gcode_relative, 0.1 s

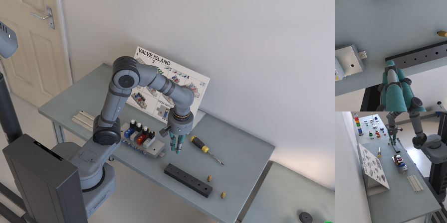R 399 -203 981, 0 -1 -100, 46 -89 1, 15. Base. Camera -434 -607 2087, 63 35 -69, 55 -83 7

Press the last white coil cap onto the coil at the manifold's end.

G91 G1 X5.5 Y22.7 Z4.5 A0.2 B0.0 C2.4 S0.0
